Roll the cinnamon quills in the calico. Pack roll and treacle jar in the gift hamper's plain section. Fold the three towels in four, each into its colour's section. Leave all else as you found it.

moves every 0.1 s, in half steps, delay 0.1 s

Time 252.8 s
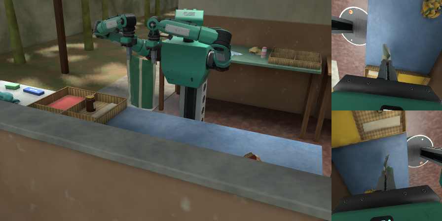C524 R450625707500600500540500592004e399597780 L487626691500600500460501408004e577588679

hold
hold
hold
hold
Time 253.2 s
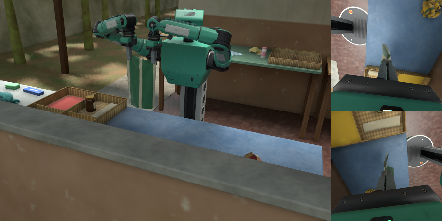C524 R450625707500600500540500592004e399597780 L487626691500600500460501408004e577588679

hold
hold
hold
hold
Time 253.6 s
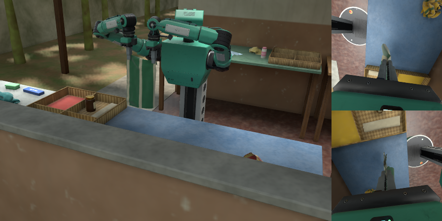C524 R450625707500600500540500592004e399597780 L487626691500600500460501408004e577588679

hold
hold
hold
hold
